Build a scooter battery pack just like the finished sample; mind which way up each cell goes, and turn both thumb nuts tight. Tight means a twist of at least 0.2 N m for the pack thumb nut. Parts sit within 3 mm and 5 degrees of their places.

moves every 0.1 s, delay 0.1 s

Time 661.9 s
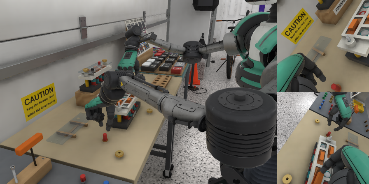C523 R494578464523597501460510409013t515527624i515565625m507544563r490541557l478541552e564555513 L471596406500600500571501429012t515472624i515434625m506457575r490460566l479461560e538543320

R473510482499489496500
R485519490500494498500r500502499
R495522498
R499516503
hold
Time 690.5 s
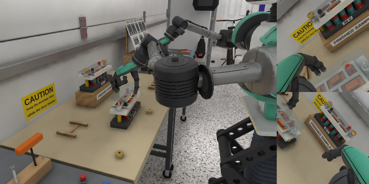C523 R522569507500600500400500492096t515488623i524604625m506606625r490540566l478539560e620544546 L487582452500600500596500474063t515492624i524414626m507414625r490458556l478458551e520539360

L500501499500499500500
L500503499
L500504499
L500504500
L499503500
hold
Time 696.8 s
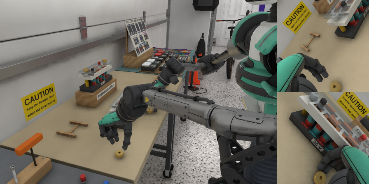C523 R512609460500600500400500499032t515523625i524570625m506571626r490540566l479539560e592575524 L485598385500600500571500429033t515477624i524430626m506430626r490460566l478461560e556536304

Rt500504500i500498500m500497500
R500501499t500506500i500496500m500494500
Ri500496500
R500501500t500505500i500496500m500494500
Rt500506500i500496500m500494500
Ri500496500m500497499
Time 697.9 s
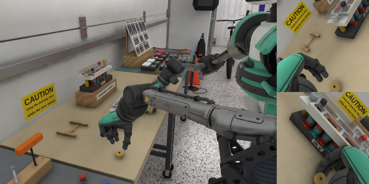C523 R512609460500600500400500499021t515527624i524562625m506563625r490540566l479539560e592575524 L485598385500600500571500429033t515477624i524430626m506430626r490460566l478461560e556536304

R500479500i499495499m499493498
R500462500t501513497i499493498m499492497r500500497e488488503
R500450500r500500497l501500498e483484503
R496444503l500500498e480481501
R491445507r500500497l500500498
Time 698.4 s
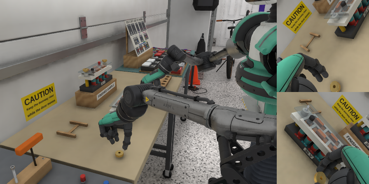C523 R512593460500600500400500500018t515530625i524563625m506563626r490540562l479539556e588571525 L485598385500600500571500429033t515477624i524430626m506430626r490460566l478461560e556536304

R479455516r500500497l500500498
R468467524
R460482530500501500500t500513496r500501497l500501498
R459493530
R472508521
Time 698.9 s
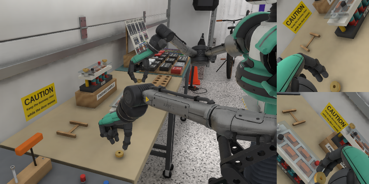C523 R498576470500600500400500500018t515530625i524563625m506563626r490540558l479540553e580563524 L485598385500600500571500429033t515477624i524430626m506430626r490460566l478461560e556536304

R487517511r500501499l500501499
R497515503
R500507501
Rr500501499l500501499
hold
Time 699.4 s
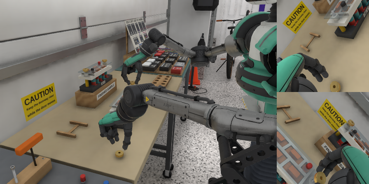C523 R493581475500600500400500500018t515530625i524563625m506563626r490541557l478541552e580563524 L485598385500600500571500429033t515477624i524430626m506430626r490460566l478461560e556536304

hold
R501500499501500500500 L500505501
R501501499502500501500 L499512503
R501503498 L499520504
R500505499501500500500 L498523504
R500506500 L499521502
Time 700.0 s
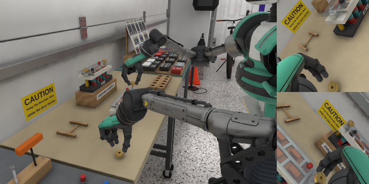C523 R493581474499600502400499500018t515530625i524563625m506563626r490542556l478542551e580564524 L485602386500600500571500429033t515477624i524430626m506430626r490460566l478461560e555537304

R500506500 L500515501
R501505500 L500508500
hold
hold
hold
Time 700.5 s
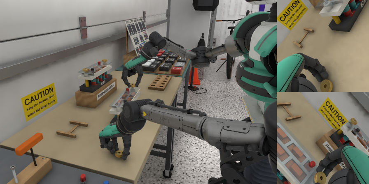C523 R493584474499600502400499500018t515530625i524563625m506563626r490542556l478542551e580564524 L484609386500600500571500429033t515477624i524430626m506430626r490460566l478461560e553539306

L500500500t500495500i500506500m500506500
hold
Lt500495500i500506500m500506500
Rt500512497i499495499m500492497r499501500 Lt500495500i500507500m500506500
Li500507500m500506500
Lt500499499i500503499m500502499
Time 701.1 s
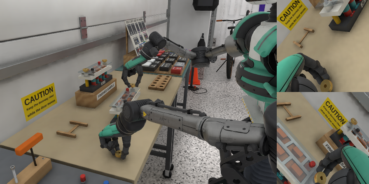C523 R493584474499600502400499500018t515530625i524563625m506563626r490543556l478542551e580564524 L484609386500600500571500429021t515473625i524436626m506437626r490460566l478461560e553539306

Lt500494498i499503498m500502498r500500499l501499499
Lt501488497i499504498m500503498r500500497l501500497
Lt501486497i499505498m500504498
L500499500i499506498r500500497l501500497
L500492501m499505498r500500497l501499497
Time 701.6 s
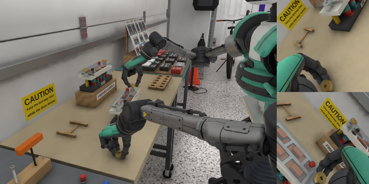C523 R493584474499600502400499500018t515530625i524563625m506563626r490543556l478542551e580564524 L484609386500600500571500429019t515471624i524437625m507438625r490460564l479461557e553539306

L500483505i498507498
L499475518t501489497r500500497l500500498
L498472532r500500497l500500498
L497470541e475499518
L497469543r500499497l500499498e473497521
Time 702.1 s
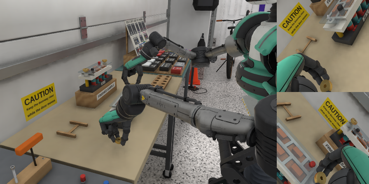C523 R493584474499600502400499500018t514530625i524563625m506563626r490543556l478542551e580564524 L484599395500600500571500429019t515471624i523437625m506438625r490460560l479460554e550539308

L496469543
L496469543
L496470543r500499499l500499499
L497470543
L497472543
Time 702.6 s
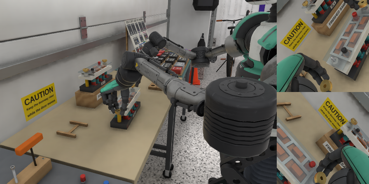C523 R493584474499600502400499500018t514530625i524563625m506563626r490543556l478542551e580565524 L482584416500600500571500429019t515471624i523437625m506438625r490459557l478459552e536538320

L498477540t500489497r499499499l500499499
L499493527
L499508512e495500509
L499512502
L500505500
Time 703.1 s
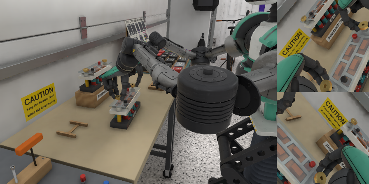C523 R493584474499600502400499500018t514530625i524563625m506563626r490543556l478542551e580565524 L481580430501600500571499429019t515471624i523437625m506438625r489458556l478458551e528537333

hold
hold
hold
L500502500
L499504500
L499505500
